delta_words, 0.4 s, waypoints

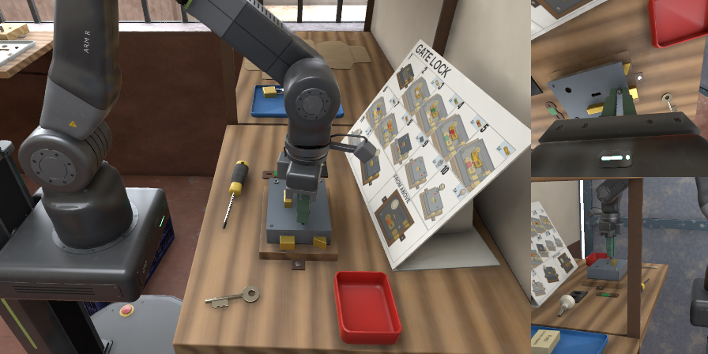R 60 454 503, 0 100 0, -22 0 -98, 10. Camera 537, -1 60 80, 100 1 0

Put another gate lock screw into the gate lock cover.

R down 3 tipaway 0 close 9
